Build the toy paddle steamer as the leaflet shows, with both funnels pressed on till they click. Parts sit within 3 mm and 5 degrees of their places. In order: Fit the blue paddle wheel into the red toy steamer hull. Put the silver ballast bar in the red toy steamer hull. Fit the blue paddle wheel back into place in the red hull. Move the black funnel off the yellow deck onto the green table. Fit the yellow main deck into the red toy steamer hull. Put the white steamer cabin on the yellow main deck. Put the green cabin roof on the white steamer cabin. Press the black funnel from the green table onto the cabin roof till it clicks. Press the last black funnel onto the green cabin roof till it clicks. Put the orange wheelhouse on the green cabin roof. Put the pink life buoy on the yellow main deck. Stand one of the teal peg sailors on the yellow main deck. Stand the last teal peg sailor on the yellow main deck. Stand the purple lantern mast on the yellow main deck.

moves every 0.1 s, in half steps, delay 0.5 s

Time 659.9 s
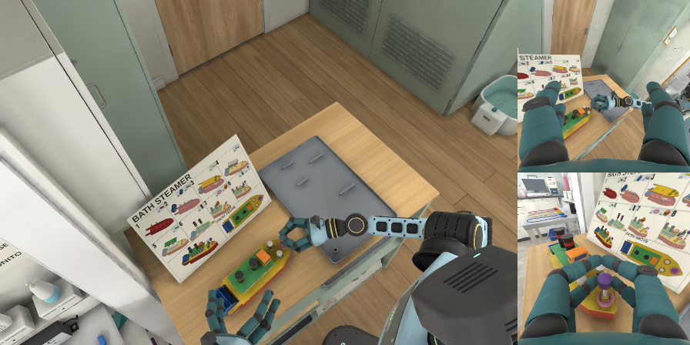C558 R500777364403525495495501600000t519491628i519504626m481515630r481485630e626746351 L477701297520518596592462488112t519566631i519434631m481434631r481566631e492733186

hold
hold
hold
hold
hold
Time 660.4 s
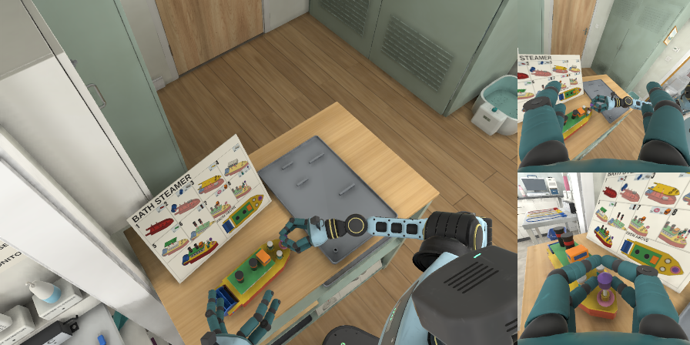C558 R500778364403525495495501600000t519491628i519504626m481515630r481485630e626747351 L477701297520518596592462488112t519566631i519434631m481434631r481566631e492733186

hold
hold
hold
hold
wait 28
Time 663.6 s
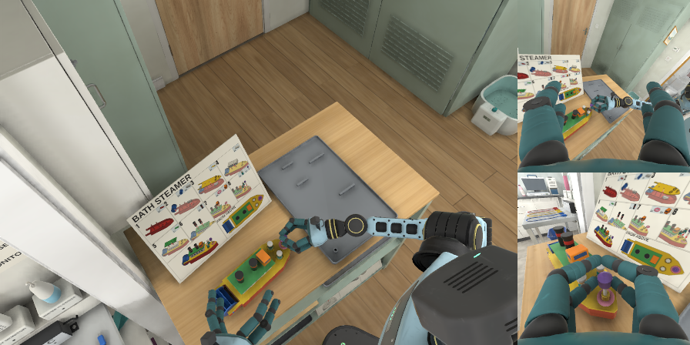C558 R500778364403525495495501600000t519491628i519504626m481515630r481485630e626747351 L477701297520518596592462488112t519566631i519434631m481434631r481566631e492733186

hold
hold
hold
hold
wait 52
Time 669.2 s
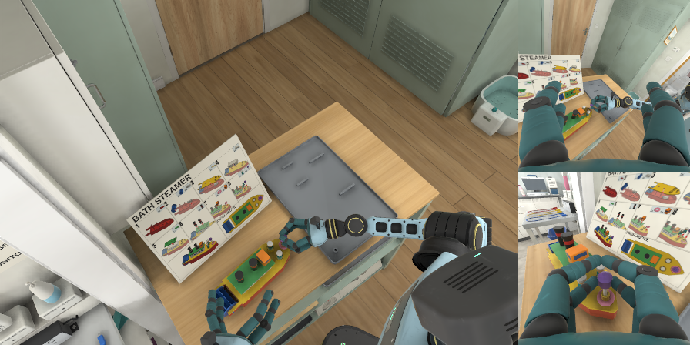C558 R500778364403525495495501600000t519491628i519504626m481515630r481485630e626747351 L477701297520518596592462488112t519566631i519434631m481434631r481566631e492733186

hold
hold
hold
hold
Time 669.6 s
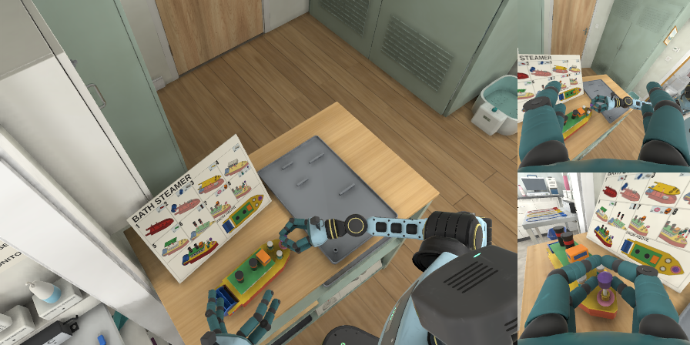C558 R500778364403525495495501600000t519491628i519504626m481515630r481485630e626747351 L477701297520518596592462488112t519566631i519434631m481434631r481566631e492733186

hold
hold
hold
hold
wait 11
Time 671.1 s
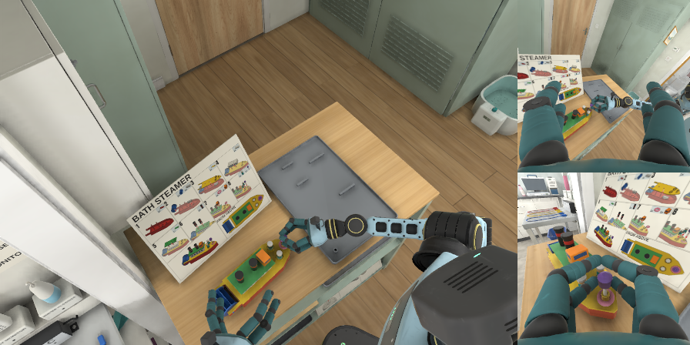C558 R500778364403525495495501600000t519491628i519504626m481515630r481485630e626747351 L477701297520518596592462488112t519566631i519434631m481434631r481566631e492733186

hold
hold
hold
hold
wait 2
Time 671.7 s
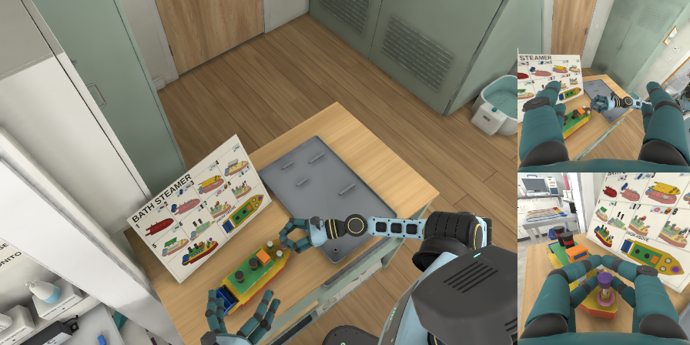C558 R500778364403525495495501600000t519491628i519504626m481515630r481485630e626747351 L477701297520518596592462488112t519566631i519434631m481434631r481566631e492733186

hold
hold
hold
hold
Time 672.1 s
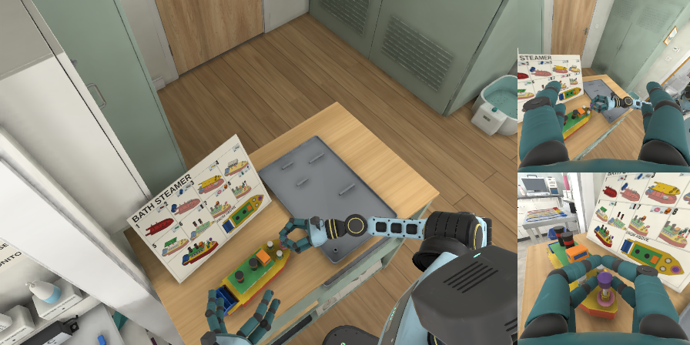C558 R500778364403525495495501600000t519491628i519504626m481515630r481485630e626747351 L477701297520518596592462488112t519566631i519434631m481434631r481566631e492733186

hold
hold
hold
hold
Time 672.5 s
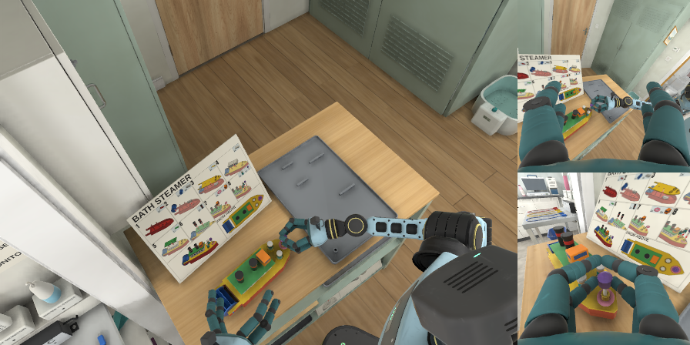C558 R500778364403525495495501600000t519491628i519504626m481515630r481485630e626747351 L477701297520518596592462488112t519566631i519434631m481434631r481566631e492733186

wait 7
Rt500501500i500498500m500489496r500511496
Rt500496501i500504502m500494498r500506498
Rt500489503i500515504m500504500r500496500
Rt500485503i500520504m500510501r500490501
Rt500488502i500517503m500511501r500489501
Rm500508501
Rr500496500
Rm500501500r500499500
R503496501
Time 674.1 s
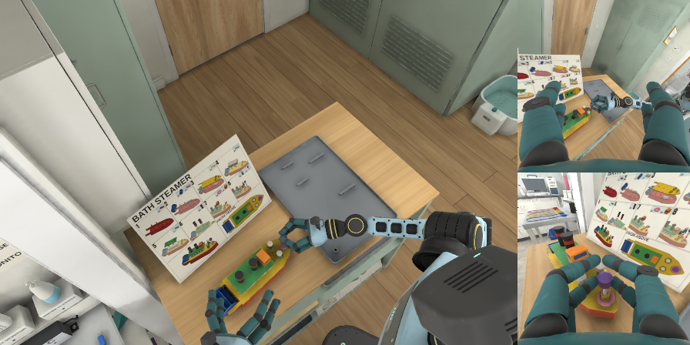C558 R500778364403525495495501600006t519486629i519508628m481516630r481484630e626747351 L477701297520518596592462488112t519566631i519434631m481434631r481566631e492733186

R509484500i500501500
R515470503
R523452512497500499500
R525444532494498494500
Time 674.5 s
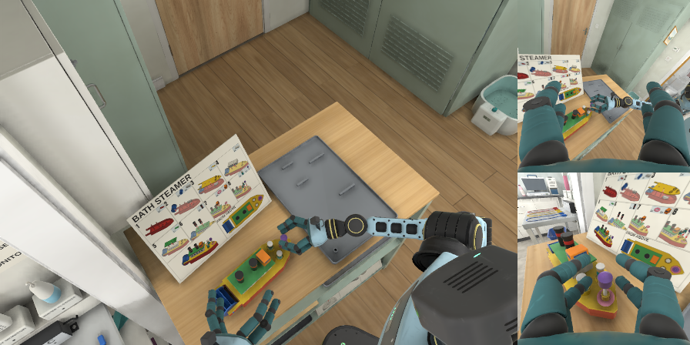C558 R500778364403525495495501600034t519475631i519524631m481526631r481474631e626747351 L477701297520518596592462488112t519566631i519434631m481434631r481566631e492733186

R515458567489494485500
R502482600485492478500
R489502623481490474500
R484512631480492472500
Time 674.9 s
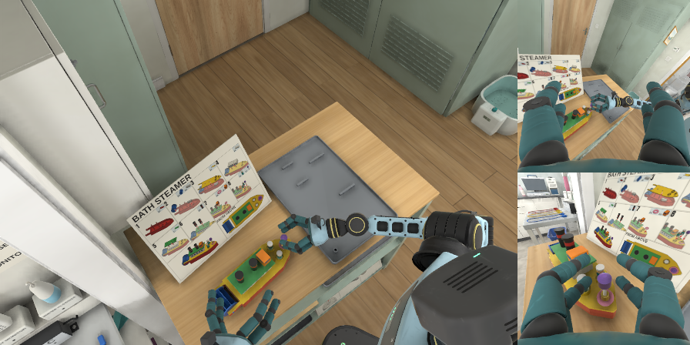C558 R501776364403525495495500600035t519474631i519525631m481526631r481474631e627746351 L477701297520518596592462488112t519566631i519434631m481434631r481566631e492733186

R484514633479492471500
R485516632481494470500
R485516632481494470500
R481518628482496471500
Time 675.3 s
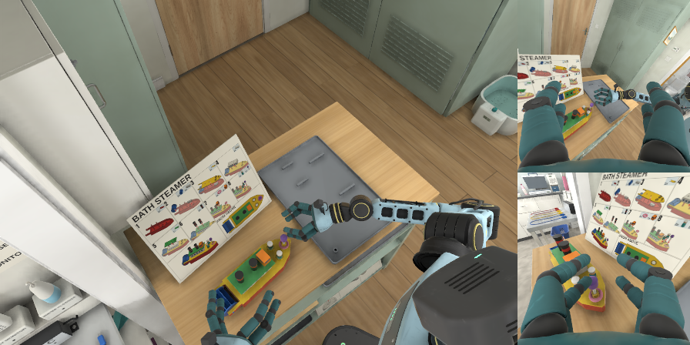C558 R504769373405531491493506600035t519474631i519526631m481526631r481474631e629740359 L477701297520518596592462488112t519566631i519434631m481434631r481566631e492733186

R475522618483498475500
R470524602488500479500
R465526577494500485500
R464524555
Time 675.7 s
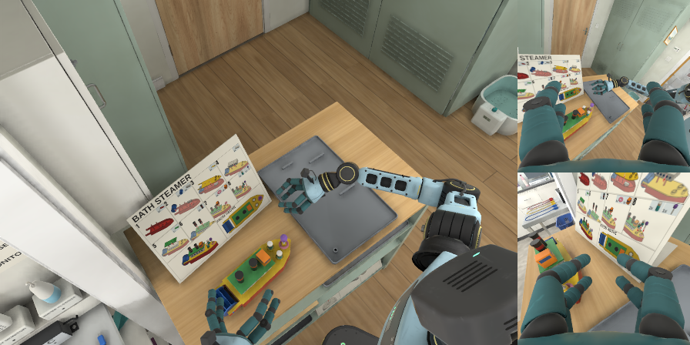C558 R501773395413545481489520597035t519474631i519526631m481526631r481474631e617738372 L477701297520518596592462488112t519566631i519434631m481434631r481566631e492733186

R469520531
R478514517501502497500
hold
R497504502
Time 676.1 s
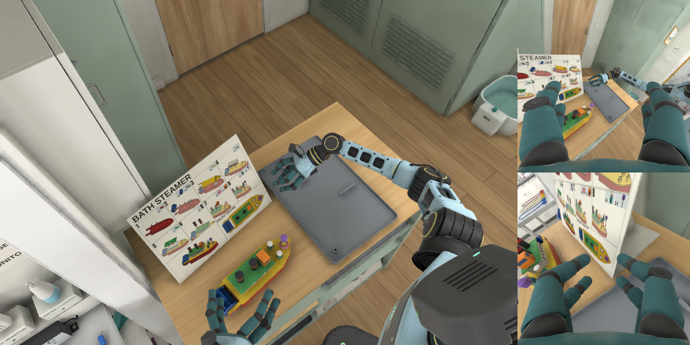C558 R497777415420554473490532594035t519474631i519526631m481526631r481474631e599736381 L477701297520518596592462488112t519566631i519434631m481434631r481566631e492733186

hold
hold
hold
hold
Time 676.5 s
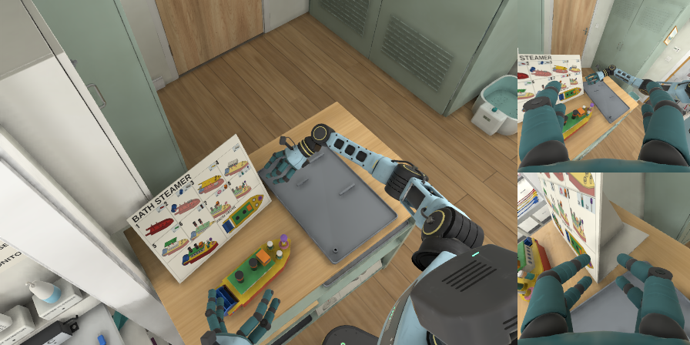C558 R491780423422557472491534594035t519474631i519526631m481526631r481474631e585735383 L477701297520518596592462488112t519566631i519434631m481434631r481566631e492733186

hold
hold
R501496497
hold
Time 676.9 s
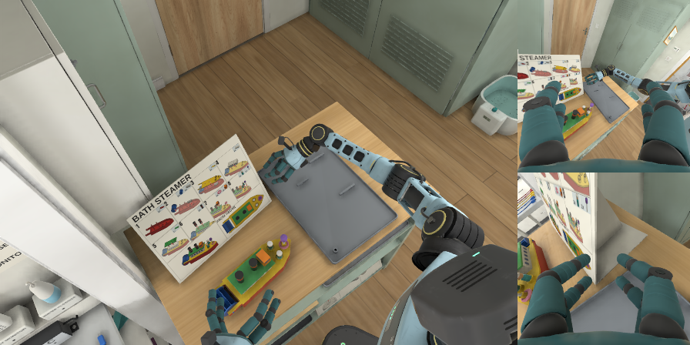C558 R491781424423557473492534594035t519474631i519526631m481526631r481474631e584735383 L477701297520518596592462488112t519566631i519434631m481434631r481566631e492733186

hold
R502498496
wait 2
R501498497t500499500i500501500m500501500r500499500
R496500493t500492500i500507500m500507500r500493500
R490504487t500493500
R482510480i500506500
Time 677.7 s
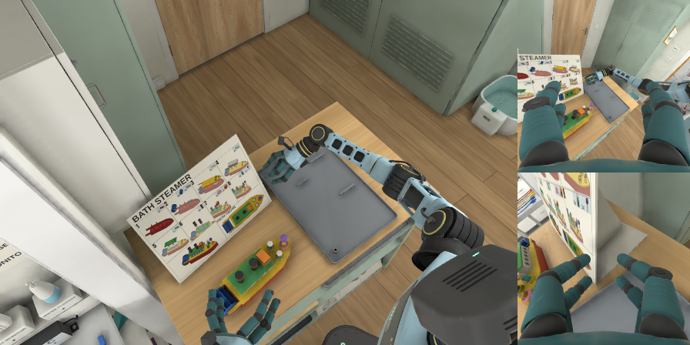C558 R491781423423557473492534594035t519474631i519526631m481526631r481474631e584735383 L477701297520518596592462488112t519566631i519434631m481434631r481566631e492733186

R476514474t500498500
R473518469
R470520464
R468522460
R470522459
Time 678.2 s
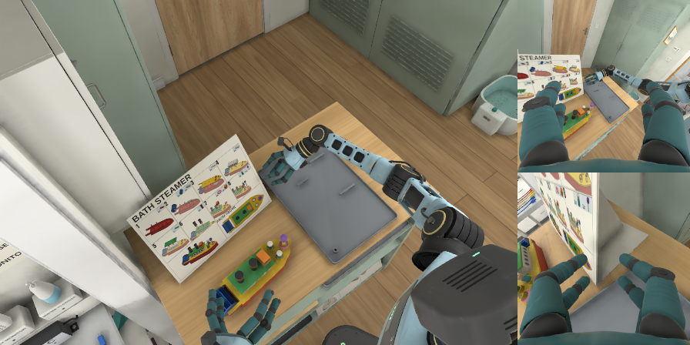C558 R490781423423557473492534594045t519469631i519530631m481530631r481470631e584735383 L477701297520518596592462488112t519566631i519434631m481434631r481566631e492733186

R471522461
R474520462
R479516466
R484514472
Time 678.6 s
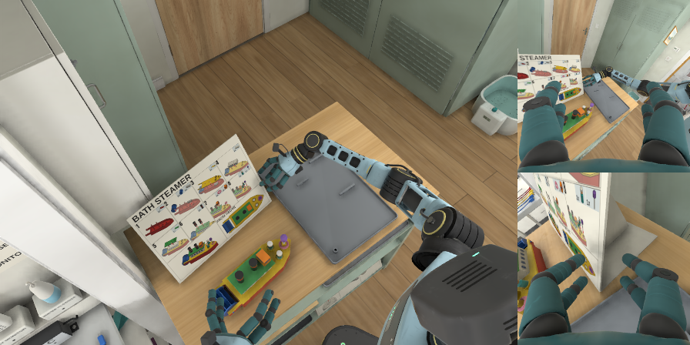C558 R485784418423557473492534594050t519467631i519533631m481532631r481468631e582737381 L477701297520518596592462488112t519566631i519434631m481434631r481566631e492733186

R488510479
R491506484
R496502489
hold
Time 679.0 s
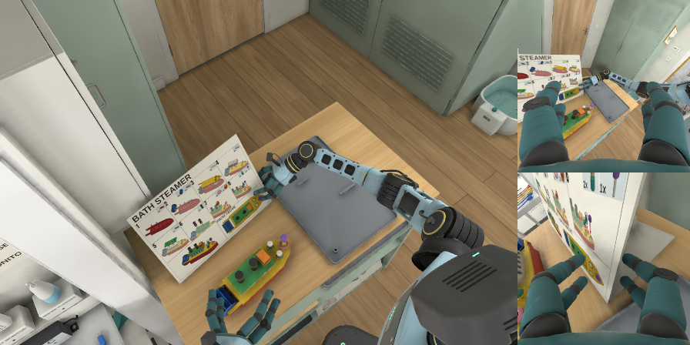C558 R480788412423557473492534594050t519467631i519533631m481532631r481467631e580740379 L477701297520518596592462488112t519566631i519434631m481434631r481566631e492733186

hold
hold
hold
R504498495
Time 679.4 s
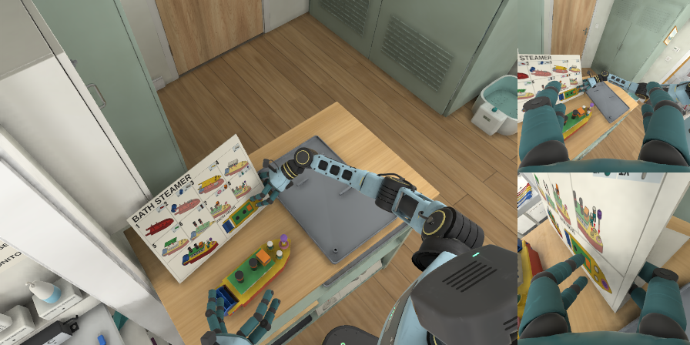C558 R477791408423557473492534594050t519467631i519533631m481532631r481467631e579741377 L477701297520518596592462488112t519566631i519434631m481434631r481566631e492733186

R507498492
R509498488
R511500487
R508498486
R510500485
R508498486
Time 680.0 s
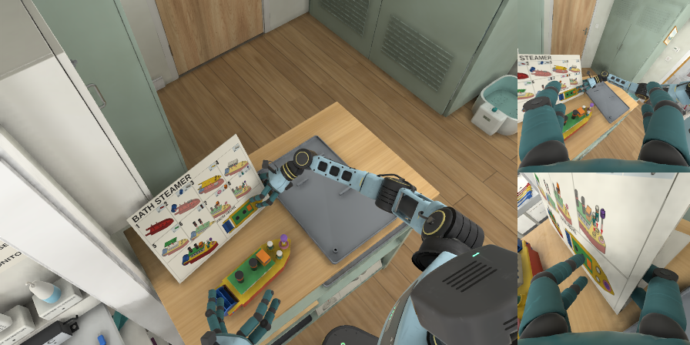C558 R477791407423557473492534594050t519467631i519533631m481532631r481467631e579741377 L477701297520518596592462488112t519566631i519434631m481434631r481566631e492733186

R511498487
R511498487
R509498488
R508498486
